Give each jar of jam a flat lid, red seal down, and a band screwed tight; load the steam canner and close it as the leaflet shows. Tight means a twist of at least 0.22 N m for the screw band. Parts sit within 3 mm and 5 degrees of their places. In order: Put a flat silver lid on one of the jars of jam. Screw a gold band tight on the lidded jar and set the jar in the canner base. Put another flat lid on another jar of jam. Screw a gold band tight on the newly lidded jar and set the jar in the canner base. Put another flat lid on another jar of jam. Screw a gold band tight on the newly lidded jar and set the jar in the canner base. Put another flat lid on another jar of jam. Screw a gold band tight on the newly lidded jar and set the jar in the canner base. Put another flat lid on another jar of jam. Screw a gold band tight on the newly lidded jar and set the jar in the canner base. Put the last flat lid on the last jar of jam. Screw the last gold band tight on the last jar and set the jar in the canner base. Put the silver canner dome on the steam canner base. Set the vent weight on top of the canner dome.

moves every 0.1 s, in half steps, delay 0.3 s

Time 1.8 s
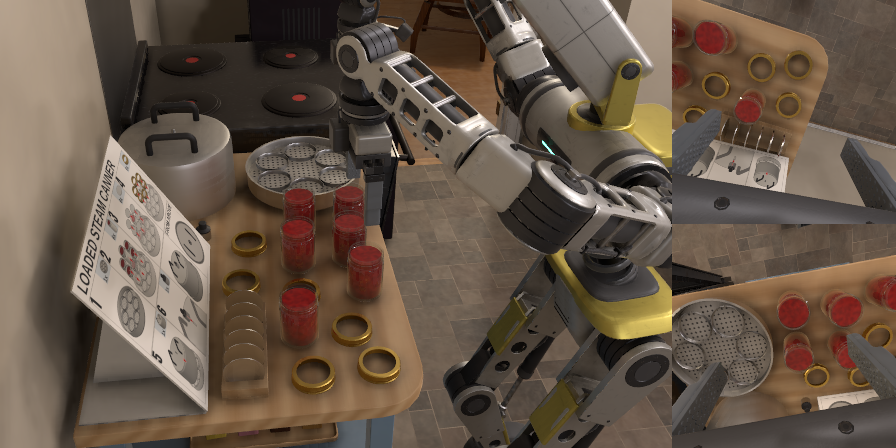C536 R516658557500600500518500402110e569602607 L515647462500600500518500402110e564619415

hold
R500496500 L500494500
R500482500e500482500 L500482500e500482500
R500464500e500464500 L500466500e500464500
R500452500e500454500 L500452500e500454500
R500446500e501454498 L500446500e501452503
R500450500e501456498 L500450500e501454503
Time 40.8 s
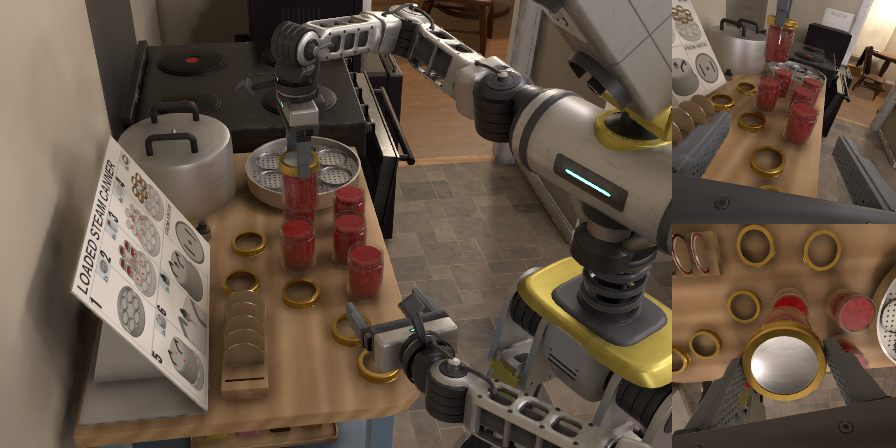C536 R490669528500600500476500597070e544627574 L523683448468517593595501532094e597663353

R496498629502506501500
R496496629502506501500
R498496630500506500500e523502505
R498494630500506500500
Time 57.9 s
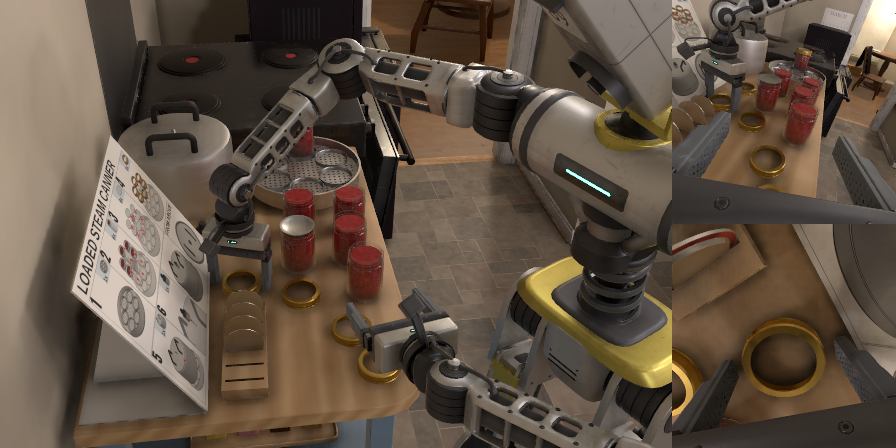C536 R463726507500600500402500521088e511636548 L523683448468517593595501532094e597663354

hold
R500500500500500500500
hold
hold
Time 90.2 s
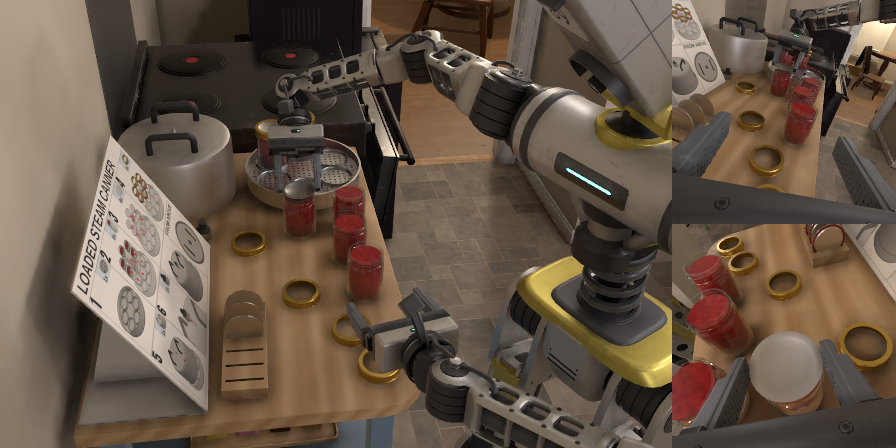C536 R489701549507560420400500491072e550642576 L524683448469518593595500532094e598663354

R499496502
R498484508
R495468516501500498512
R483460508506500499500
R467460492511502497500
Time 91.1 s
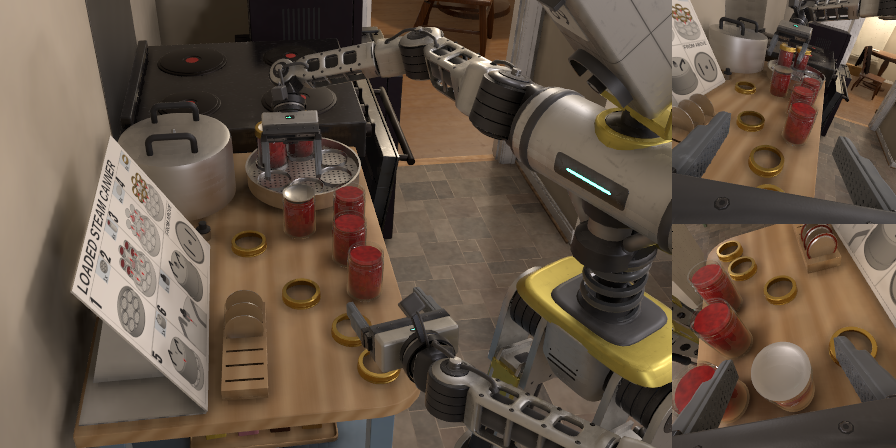C536 R484693550507565424400502493088e548639575 L524683448469518593595500532094e598663354

R453544469569524495500
R461556476566524500500
R468562483555522503500
R478558486543518503500
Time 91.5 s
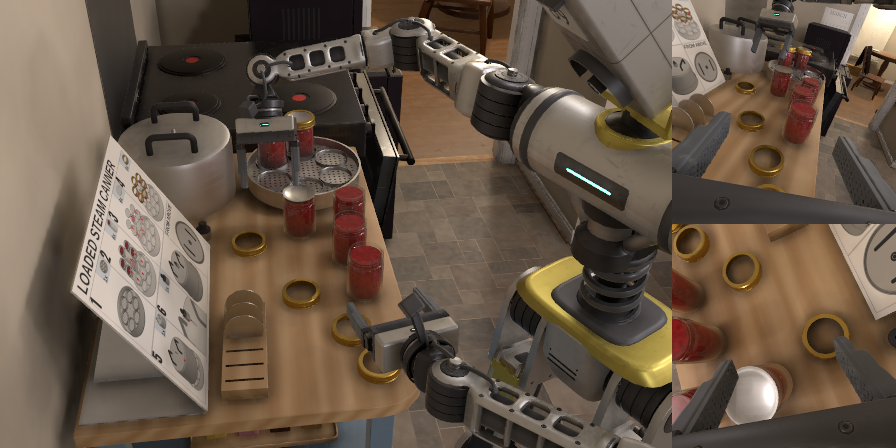C536 R473697541505592460401509509088e539634572 L524683448469518593595500532094e598663354

R486548492527512502500
R491538495513506501500
R494524499506502501500
R495514497
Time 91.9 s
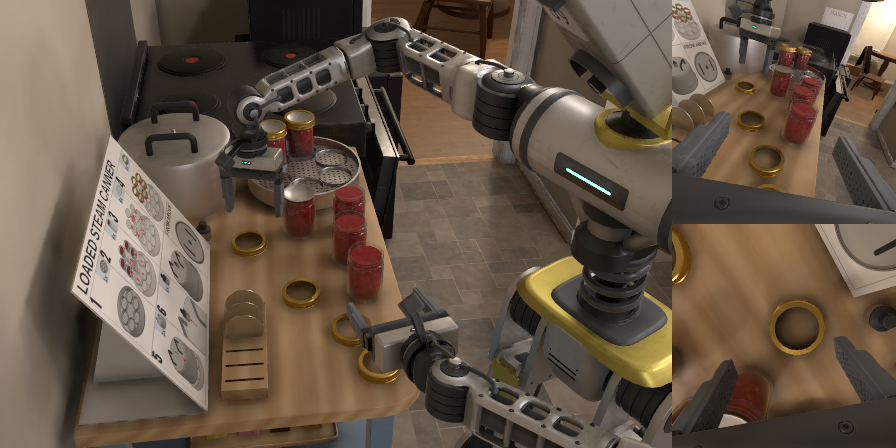C536 R467709538501600496403502525088e529633566 L523683448469518593595500532094e598663354

hold
R500502500
hold
hold
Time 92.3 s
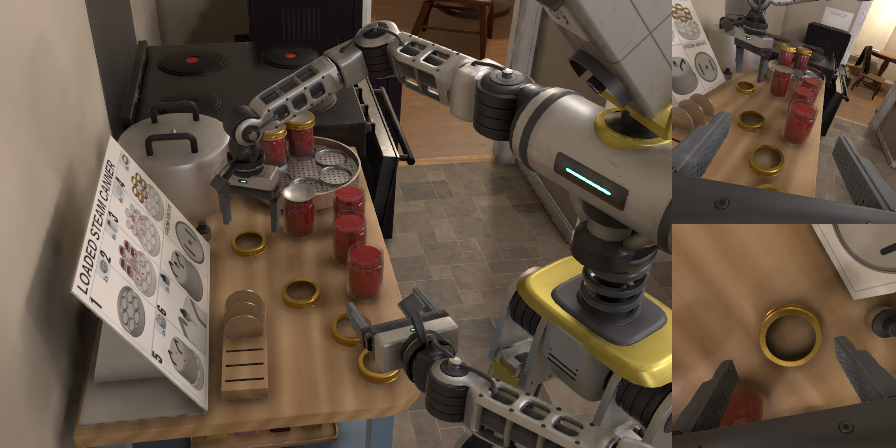C536 R466714537500600500404500527088e527634565 L524683448469518593595500532094e598663354

hold
R497514501
R497528501
R494538501
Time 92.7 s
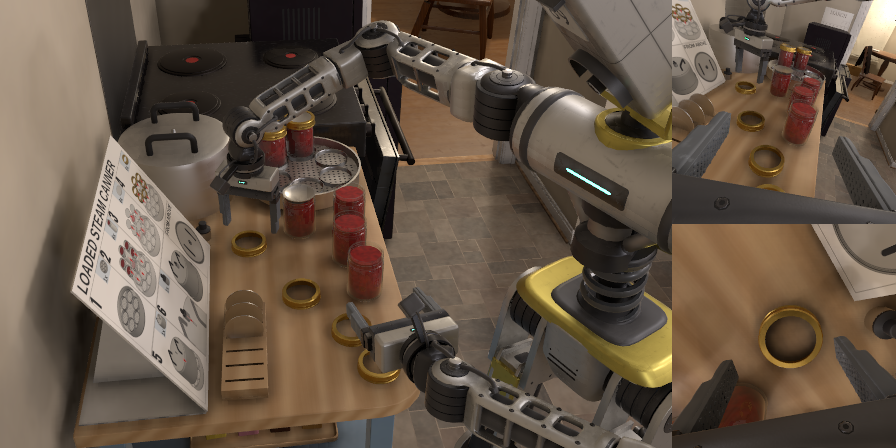C536 R466714537500600500404500527088e527634565 L524683448469518593595500532094e598663354

R492540502
R493536500
R496528502
R497518501
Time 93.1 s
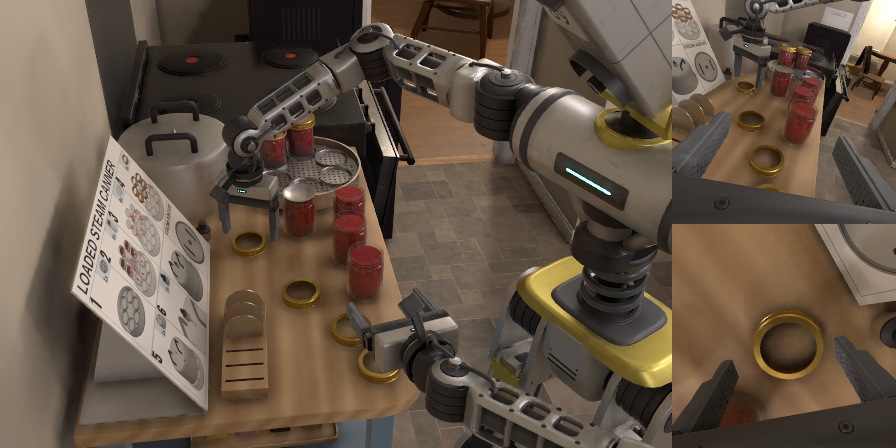C536 R464721537500600500404500527088e524635562 L524683448469518593595500532094e598663354

R498510499
hold
R499502502
R500502500500500500470
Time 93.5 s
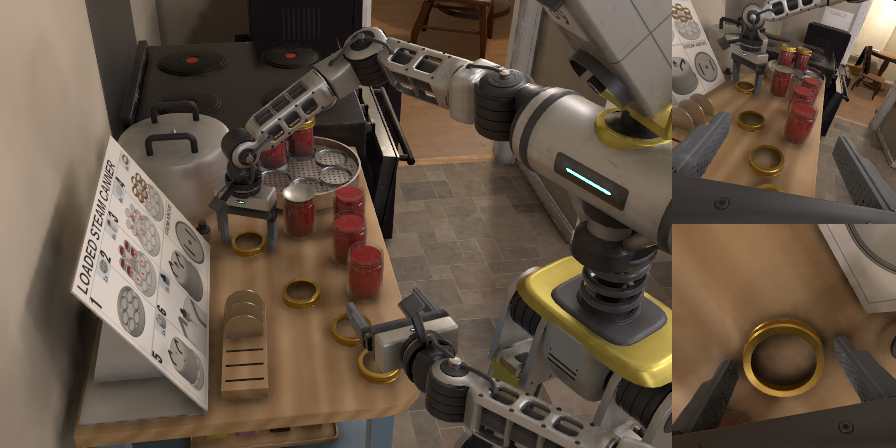C536 R464726537500600500404500527088e522636561 L524683448469518593595500532094e598663354

R500500500
hold
hold
hold
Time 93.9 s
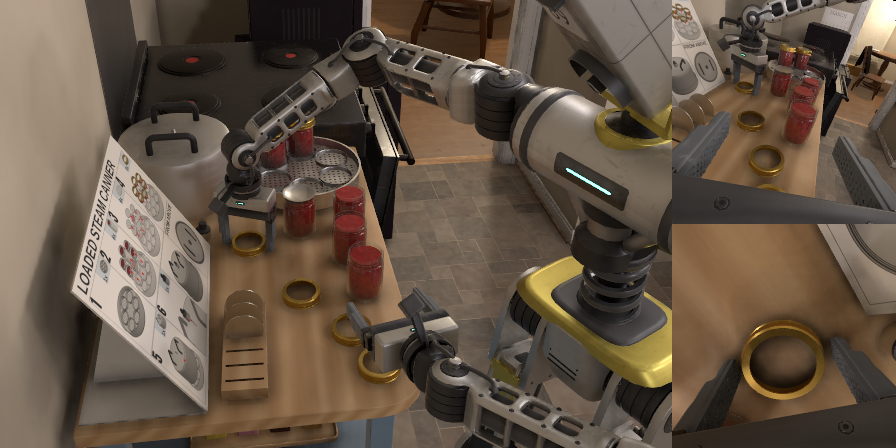C536 R464726537500600500404500527069e522636561 L524683448469518593595500532094e598663354

hold
R500480500
R500454500500496500500
R498426499499472502500
R500412500501444503500
R503416502500420504500
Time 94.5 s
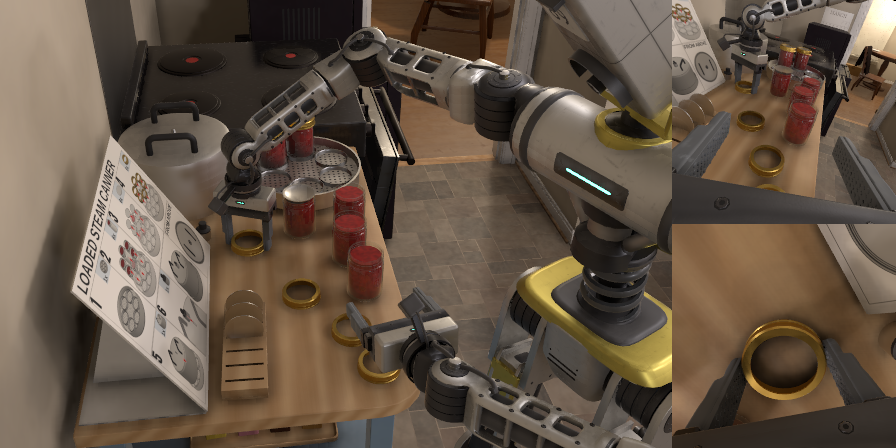C536 R464723538500600500404500527069e524635562 L523683448469518593595500532094e598663354

R509430505501402506500
R520444510503394507500e539500524
R531454514505394508500e548508529 Le500502500
R545466523505394508500e560512532
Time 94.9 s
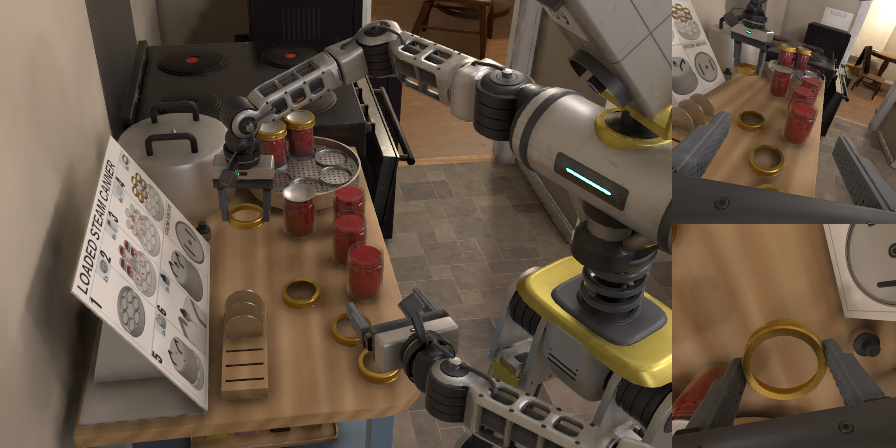C536 R464706538497600499402497481069e530633567 L524683448469518593595500532094e598663354

R553478528506396506500
R557490530507410504500
R555494529506424506500
R554498526506432506500e569508521
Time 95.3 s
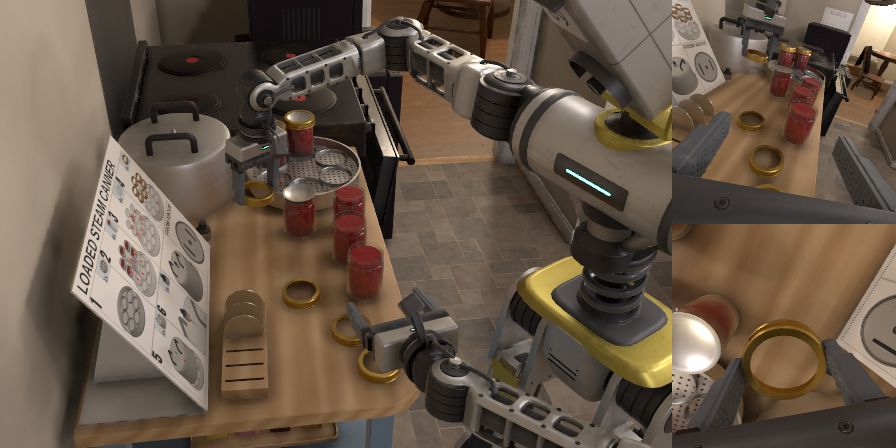C536 R472697542492600498444494417069e543635574 L524683448469518593595500532094e598663354

R554502526507436504500e565510516
R543504522505448503500
R528506515503464502500
R516510508502478501500
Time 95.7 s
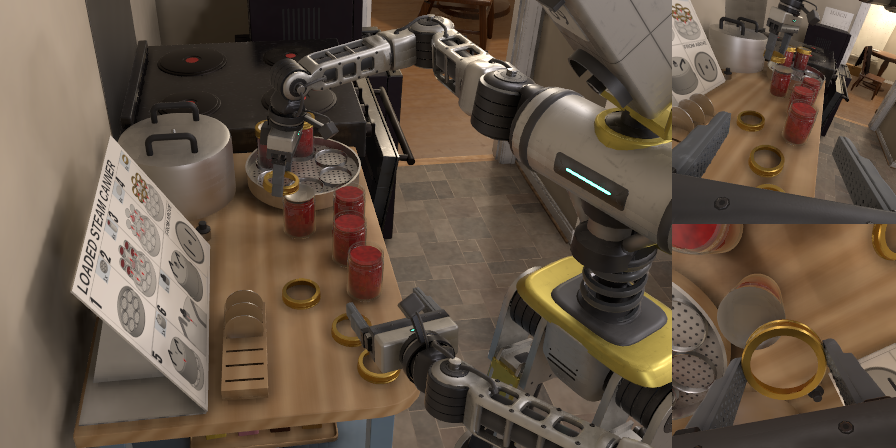C536 R484696547489599498497498400069e557636578 L524683448469518593595500532094e598663354

R509512505
R503508502500496500500
hold
hold
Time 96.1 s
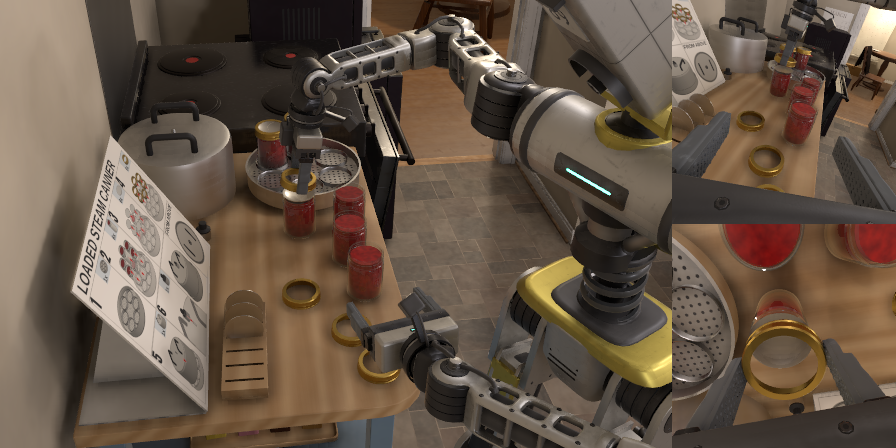C536 R489697550488599497521500402069e563636579 L524683448469518593595500532094e598663354

R501510503
R502520504
R501520503
R500514500
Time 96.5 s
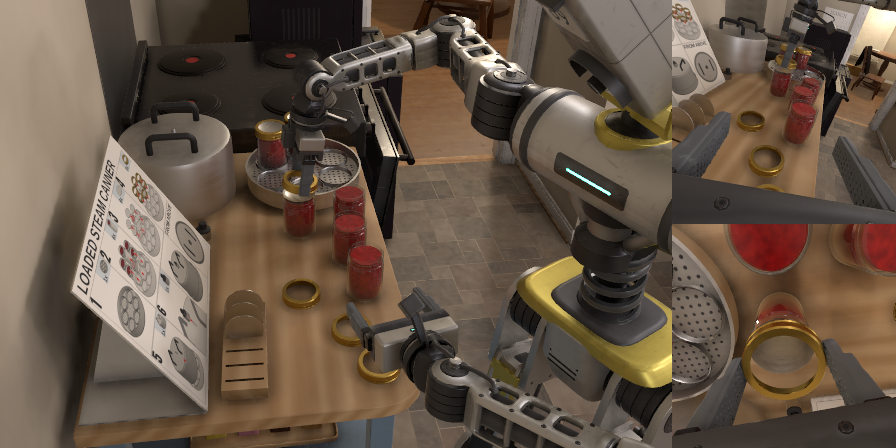C536 R490698550488599497522500402069e563636579 L524683448469518593595500532094e598663354

R496508500
R492504498
R492502498502500497500
R496502500502500492500
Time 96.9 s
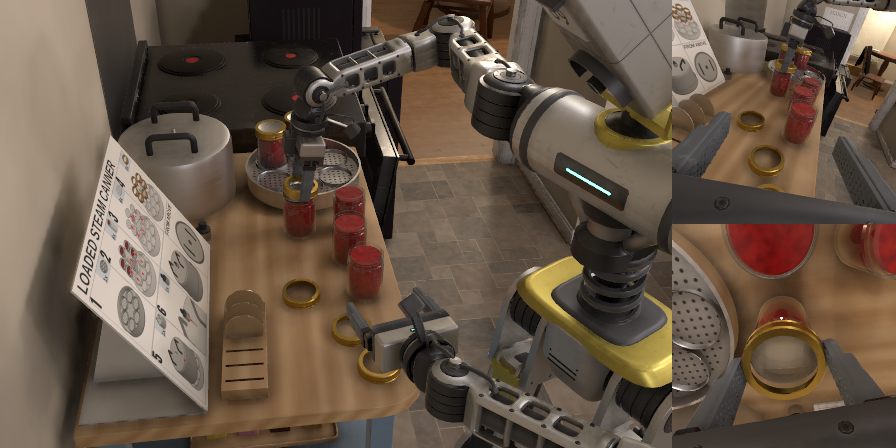C536 R490702551488599497522500402069e562636579 L524683448469518593595500532094e598663354

R498502499502500489500
R498504499503500488500
R500504500503500488500
R503504499504500490500
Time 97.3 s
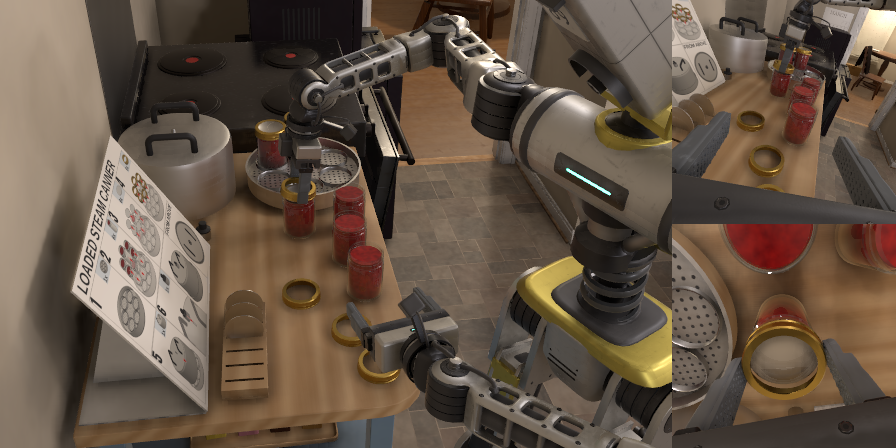C536 R489703551492600498522500402069e558635578 L524683448469518593595500532094e598663354

R502506501501500494500
R502506501
R502504501
hold
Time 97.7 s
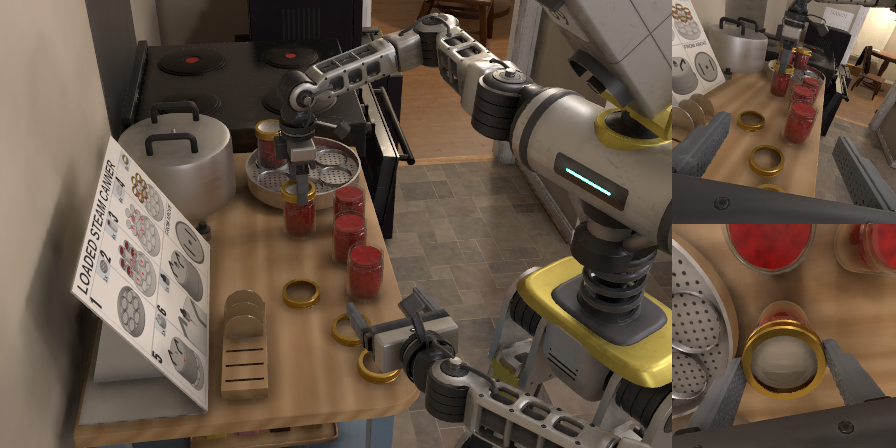C536 R489703551499600500522500402069e554634578 L523683448469518593595500532094e598663354

hold
hold
R500502500500512500500
R500504500500534500500
R500506500500558500500
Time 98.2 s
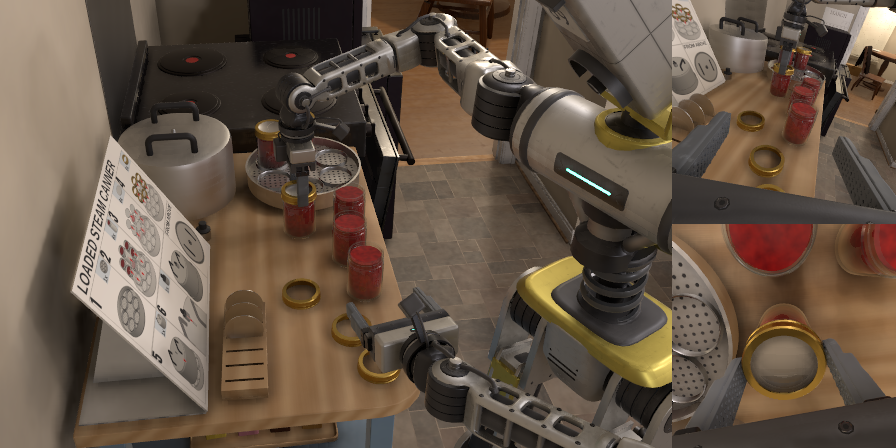C536 R489704551500600500522500402069e554634578 L524683448469518593595500532094e598663354

R500506500502578501500
R500506500500590500500
R500506500500594500500
R500506500500594500500
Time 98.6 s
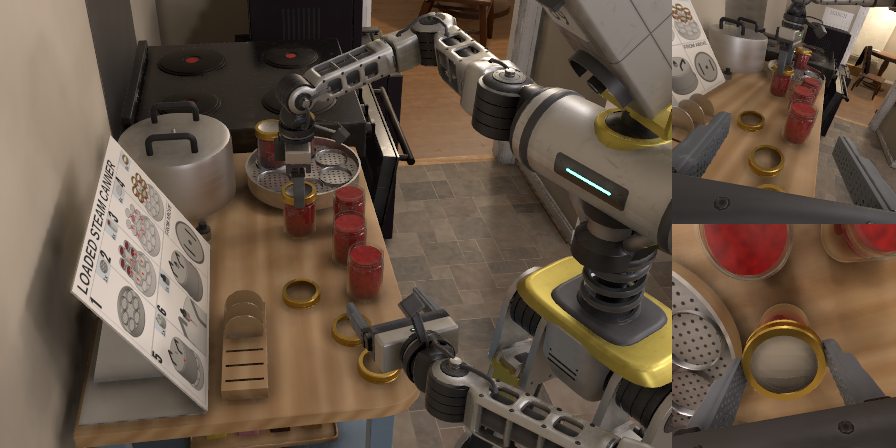C536 R489705551500600500491500400069e554634578 L524683448469518593595500532094e598663354

R500506500500594500500
R500504500500594500500
R500504500500594500500
R500506500500594500500
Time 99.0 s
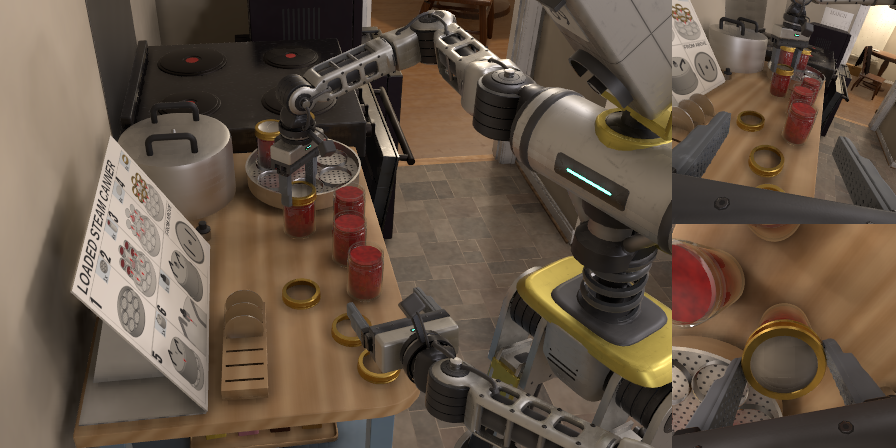C536 R489705551500600500430500428069e553632577 L524683448469518593595500532094e598663354

R500506500500596500500
R500504500500596500500
R500506500500594500500
R500506500500594500500
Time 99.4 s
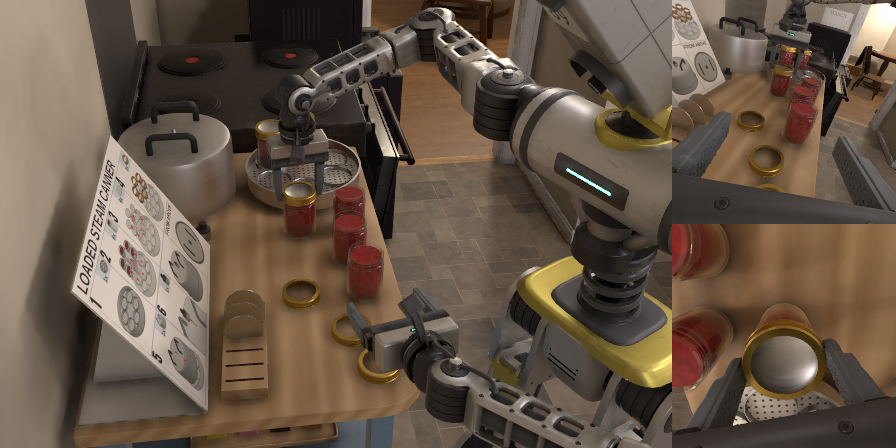C536 R489705551500600500401500490069e553631577 L524683448469518593595500532094e598663354

R500504500500594500500
R500504500500594500500
R500506500502594501500
R500506500502594501500
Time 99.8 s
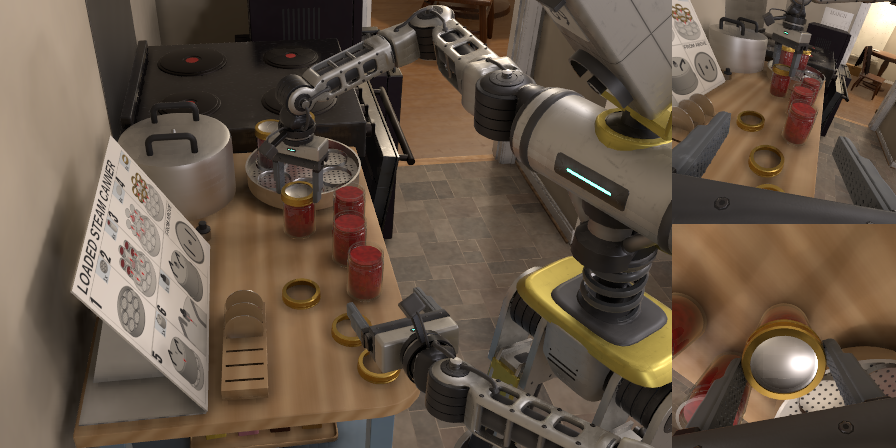C536 R489705551500600500417500556069e553630577 L524683448469518593595500532094e598663354

R500506500500594500500
R500504500500596500500
R500504500500596500500
R500506500500594500500
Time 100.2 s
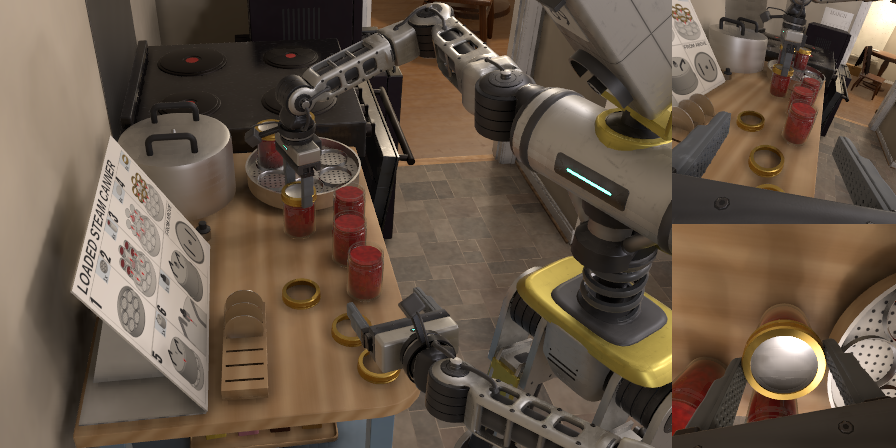C536 R489705551500600500472500596069e552629577 L524683448469518593595500532094e598663354

R500506500500594500500
R500504500500594500500
R500504500501594498500
R500506500501594498500
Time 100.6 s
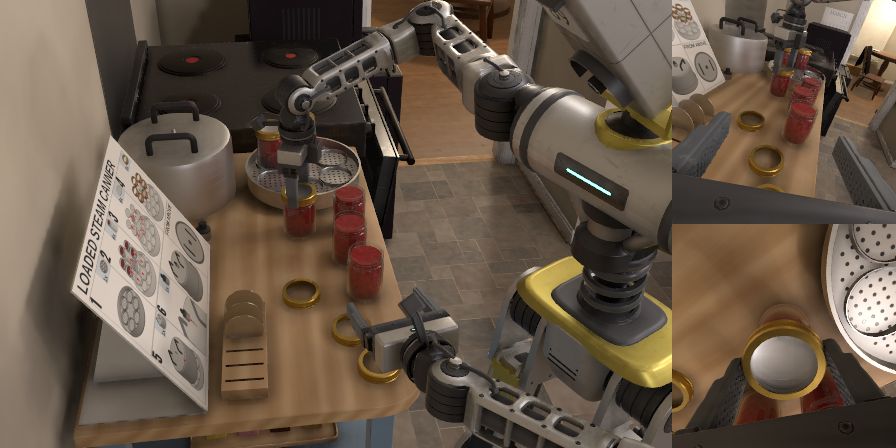C536 R489705551500600500540500592069e552628577 L524683448469518593595500532094e598663354

R500506500500596500500
R500506500500596500500
R500504500501594498500
R500506500500594500500
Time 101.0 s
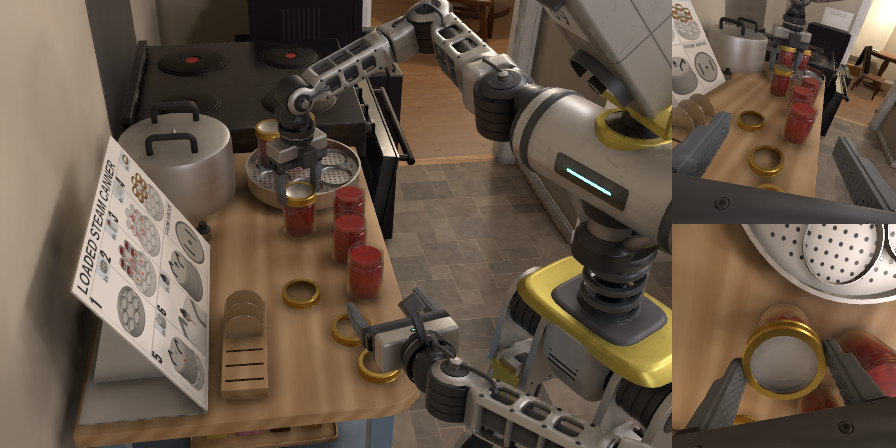C536 R489705551500600500589500545069e552627577 L524683448469518593595500532094e598663354

R500506500500594500500
R500504500501590498500
R500506500500582500500
R500506500500564500500
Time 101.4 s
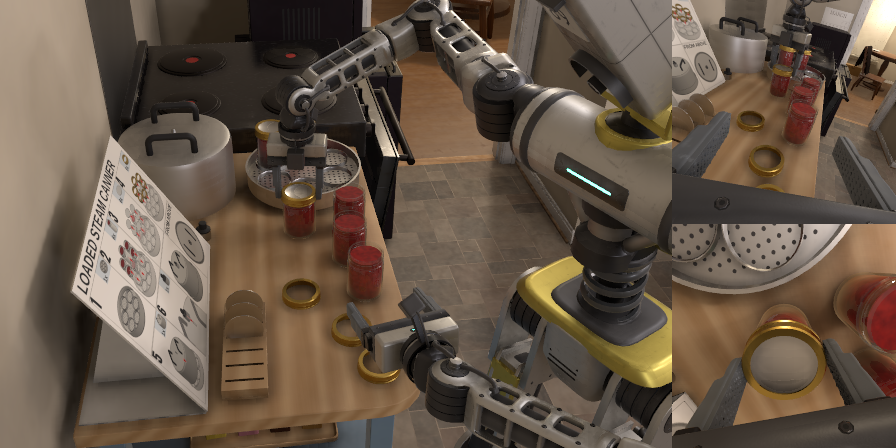C536 R489706551500600500597500477069e551626577 L524683448469518593595500532094e598663354

R500504500500544500500
R500504500500526500500
hold
hold
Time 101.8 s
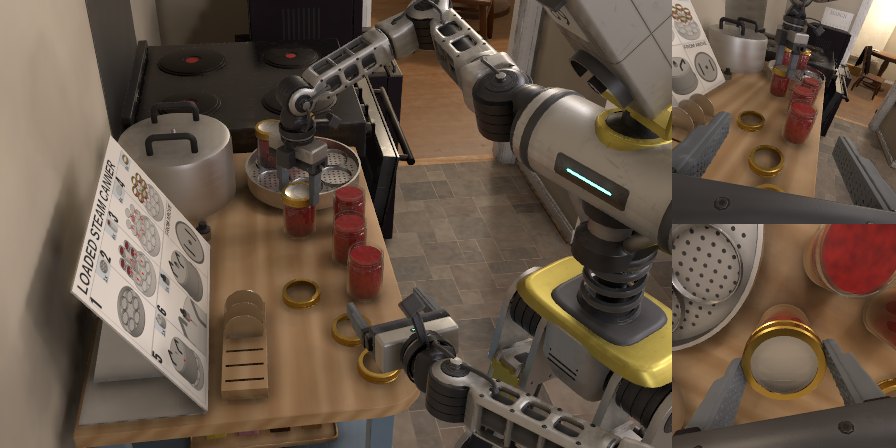C536 R489706551500600500572500430069e551625576 L524683448469518593595500532094e598663354

R500500500
R500482500
R500456500500496500500
R498414499500476500500e522498506
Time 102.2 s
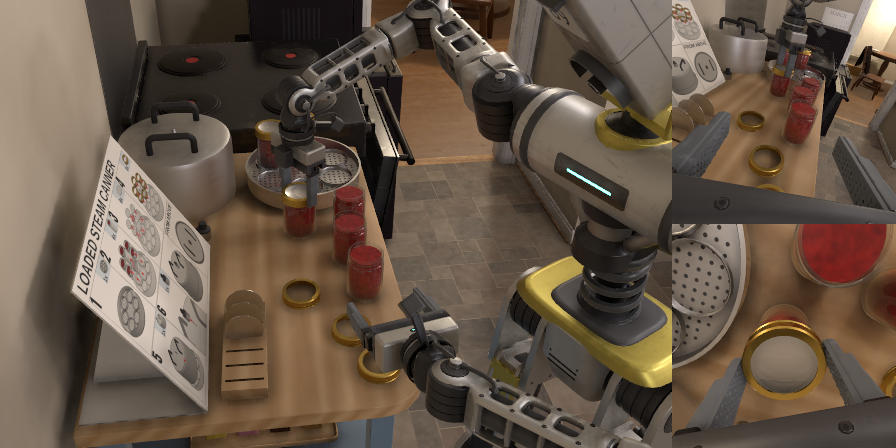C536 R489706551500600500566500425069e551625576 L524683448469518593595500532094e598663354

R500386496500450500500e520500505
R503380488500420500500e512500503
R508398472500396500500e500504500
R515432437499386502500
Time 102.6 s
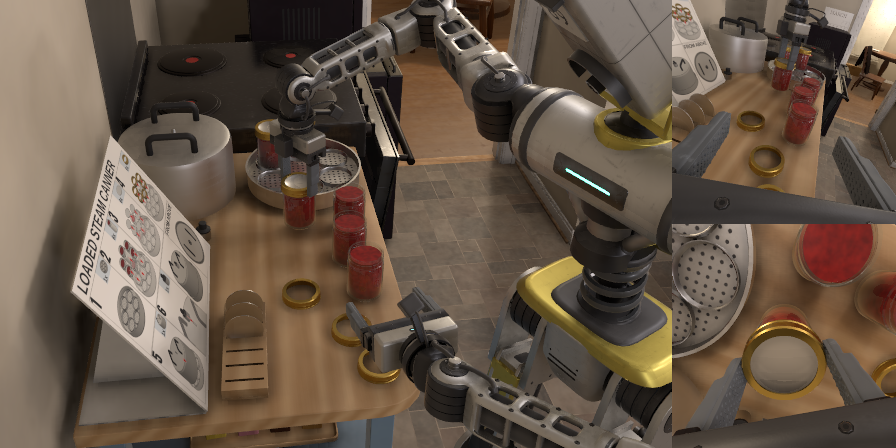C536 R489693551501600500574500433069e555624577 L523683448469518593595500532094e598663354

R524462400498384499500
R529478377500384500500
R531480369500384500500
R534480368498386499500
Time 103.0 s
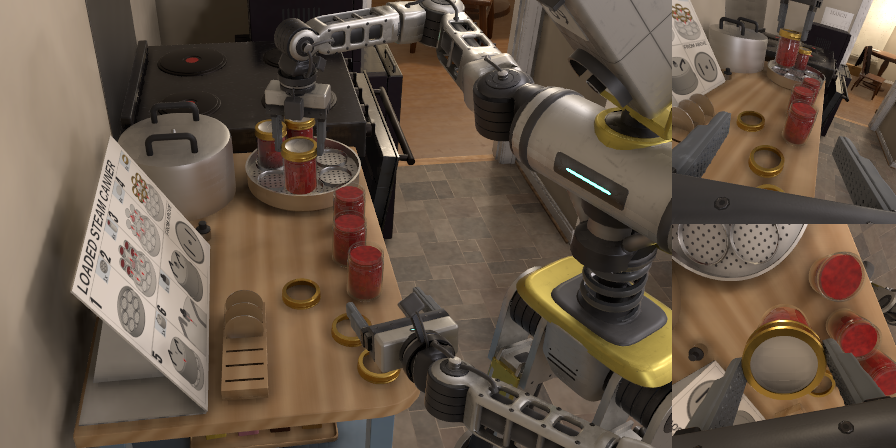C536 R491675541500600500600500502069e552625577 L523683448469518593595500532094e598663354

R534480371498386499500
R528484386498386499500
R524486404498384499500
R517488431498386499500
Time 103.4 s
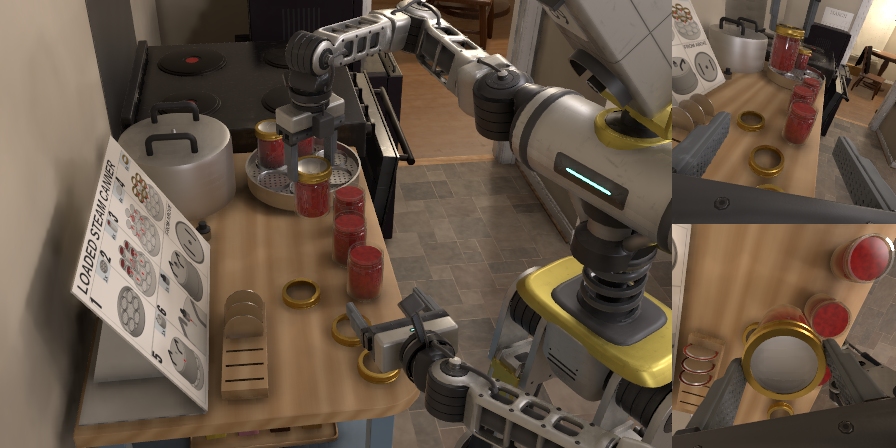C536 R498671514500600501564499577069e536628570 L523683448469518593595500532094e598663354

R512490453498386499500
R508494472498386499500
R505496484500384500500
R502498492500384500500
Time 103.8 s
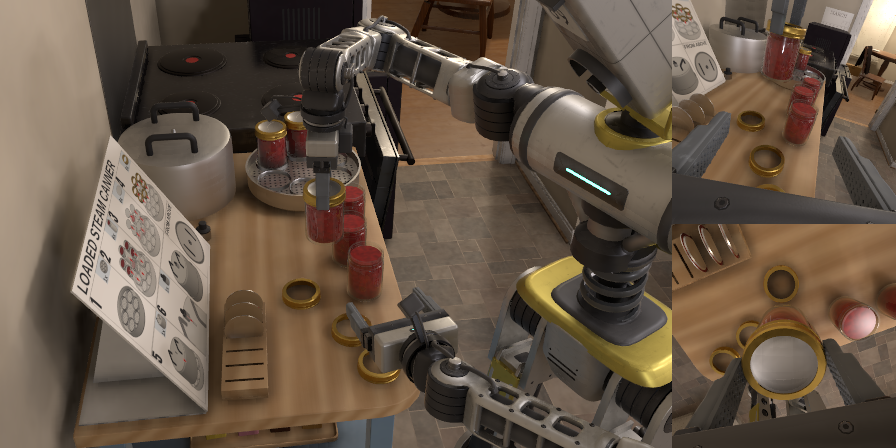C536 R502669495500600500484500599069e523632561 L523683448469518593595500532094e598663354

R502498497498386499500e502494501 L499500502e501500498
R500496500498386499500 L491500518e485500509
R500496500497384501500 L479500539e468502522
R502498501500384500500 L463498569e442502542
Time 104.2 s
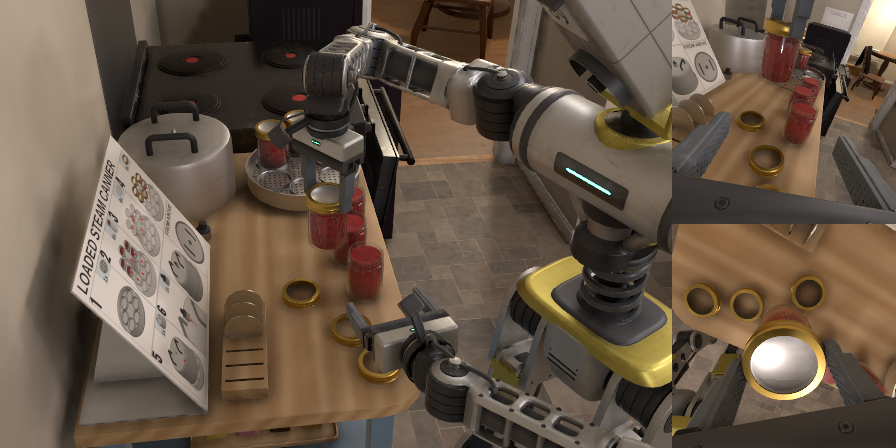C536 R503669492501600501415500553069e521632559 L523683448469518593595500532094e598663354

R502498501500384500500 L451498592e425502562
R500496500500384500500 L445498605500502500500e420502577
R500498500500386500500 L447500606e425500583
R500498500500386500500 L456500595e440498578
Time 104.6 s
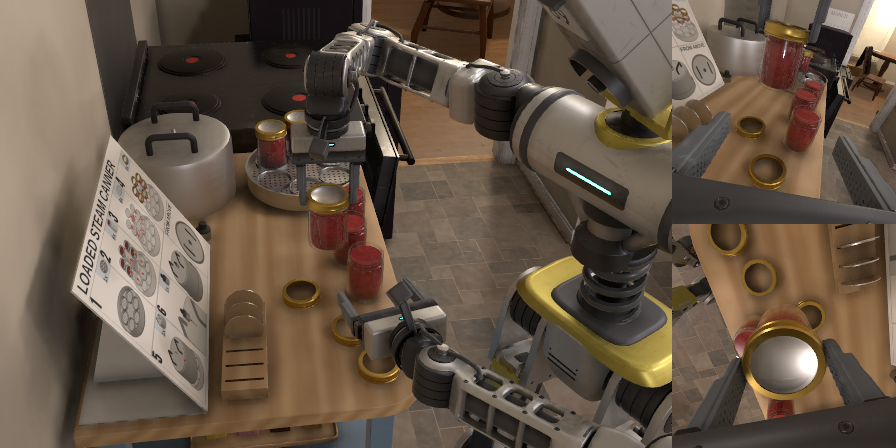C536 R503669492500600500404500471069e521632560 L518683459469518593595500531094e587664362

R500498500498384499500 L465498580e454496568
R502496501498384499500 L472498569e464498562
R502498501500386500500 L475500564e471500559
R500498500500398500500 L482500552e480500549
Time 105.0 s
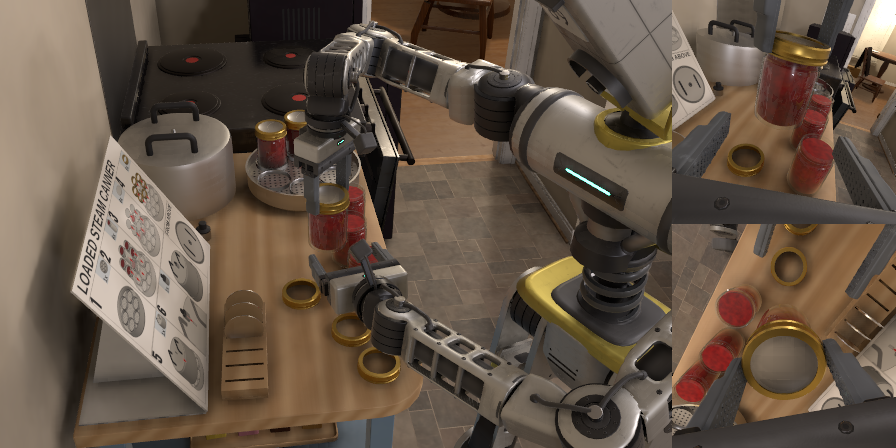C536 R503669492500600500459500409069e521632560 L507682480470517594595500530094e573664379

R500498500500414500500 L489502538e485498536
R501496498500440500500 L493500524e491498523
R503496499500462500500 L493500515e492498516
R500496500500480500500 L498500508
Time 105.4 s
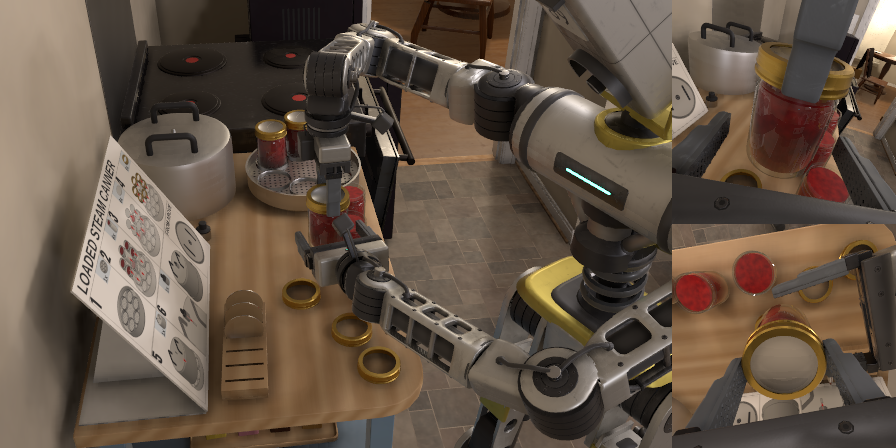C536 R503669492501600500535500406069e521632560 L503682493470518594595500530094e569664390

hold
hold
hold
L500498500500500500469
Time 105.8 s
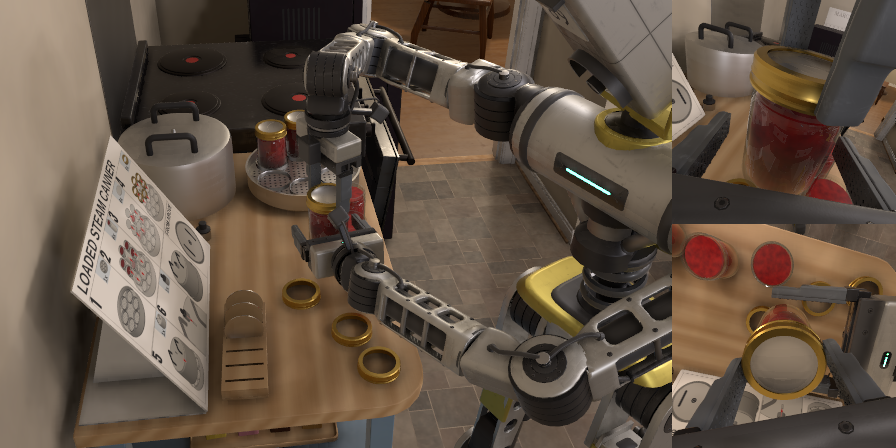C536 R503669492501600500558500418069e521632560 L502683496470518594595500531094e568663392

hold
L500500500
L500500500502500501496
hold
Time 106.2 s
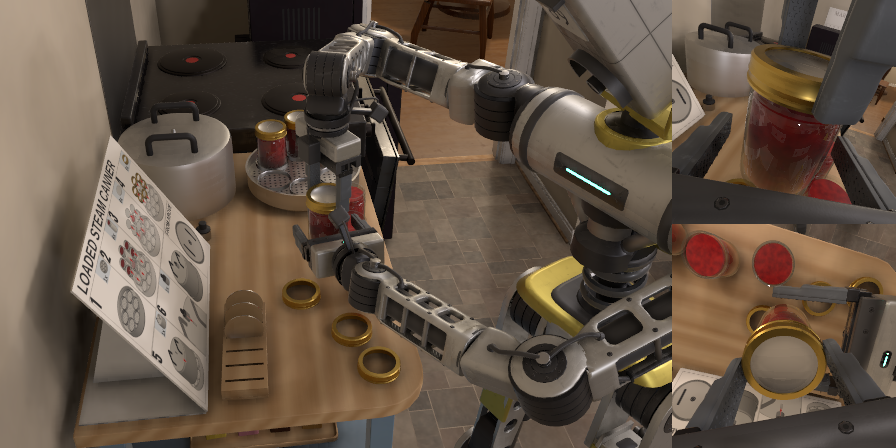C536 R503668492500600500557500418069e521632560 L502682496470518594595500531065e568663392

L500500500500500500500
hold
hold
R503498499500504500500
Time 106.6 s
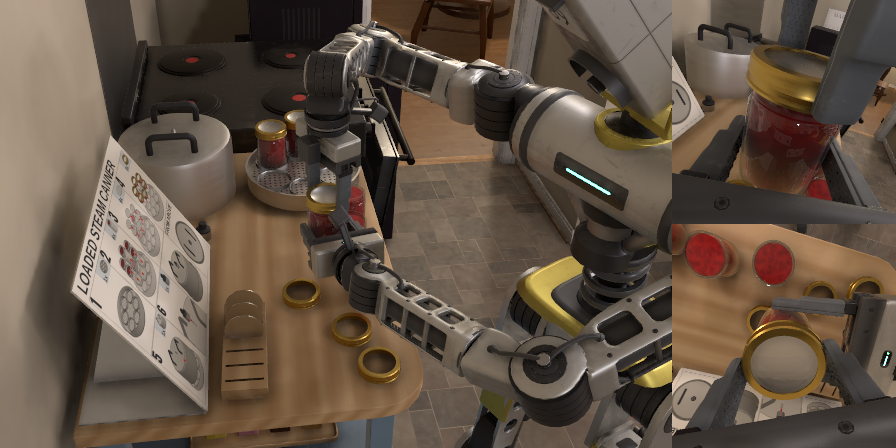C536 R503669492500600500557500418069e521632560 L502682496470517594595500531065e568664392

R503498499500522500500
R500498500500546500500
R500498500500576500500
R500498500500598500500
R501498498500608500500
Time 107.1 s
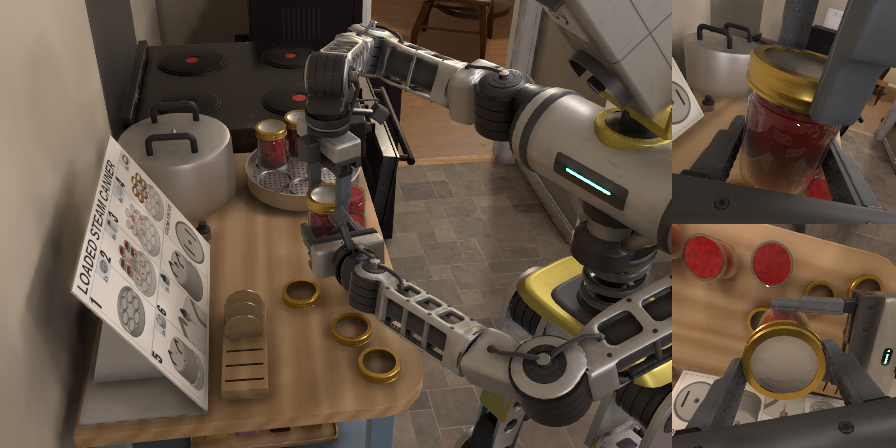C536 R503669492500600500548500412069e521632560 L502683496470517594595500530065e568664392

R501498498500610500500
R501498498500610500500
R500498500500610500500
R500498500500610500500
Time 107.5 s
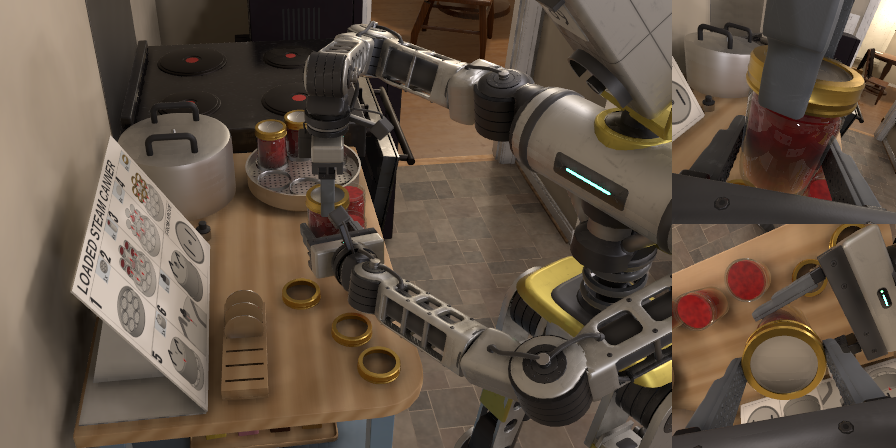C536 R503669492500600500479500402069e521632559 L502683496470517594595500531065e568664392

R500498500500612500500
R502498501500612500500
R502498501500610500500
R502498501500610500500
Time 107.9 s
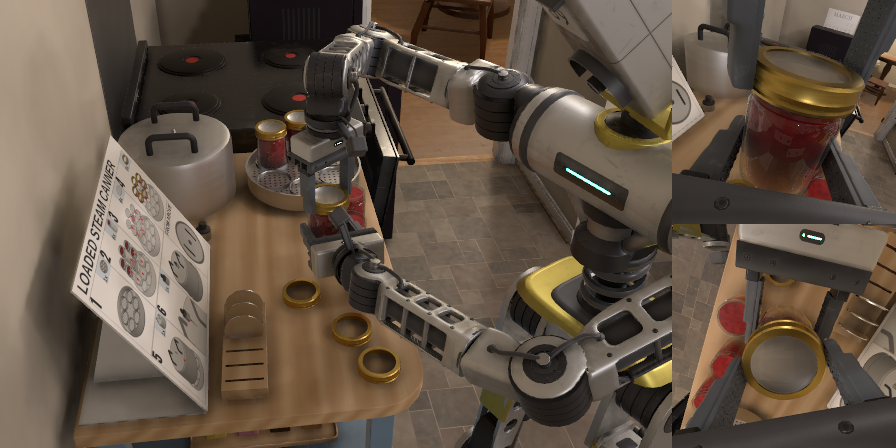C536 R503669492500600500415500448069e521633559 L502683496470517594595500531065e568664392

R500498500501612498500
R500498500501612498500
R500500500503612499500
R500500500502602501500 L497500498500494500507
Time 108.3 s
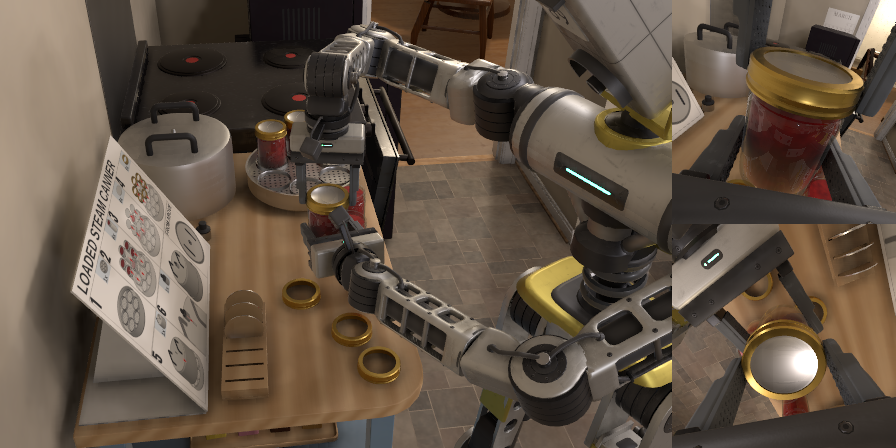C536 R503669492500600500403500525069e521633560 L502683496471517594596500529065e568664392

R500498500502586501500 L498500496500496500506
R499498502500564500500
R500498500500542500500
R501498498500522500500e502492501 Le498498499
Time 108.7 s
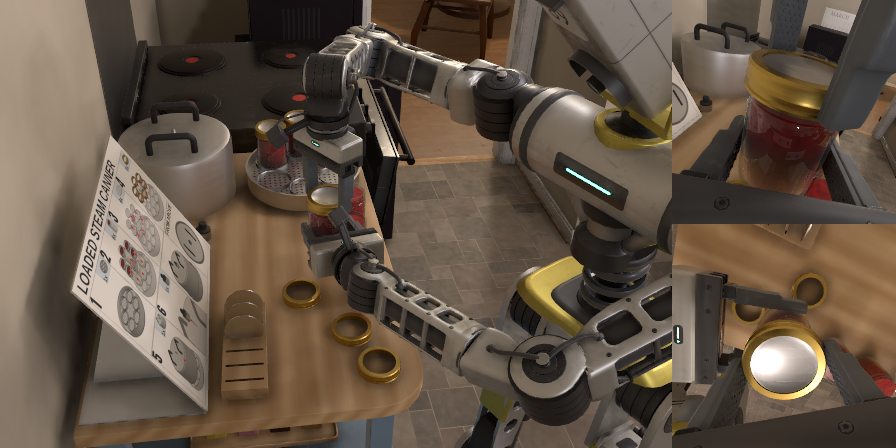C536 R503669492501600500445500584069e521633559 L502683496472517594596500528065e568664393

hold
R500498500500506500500
hold
hold
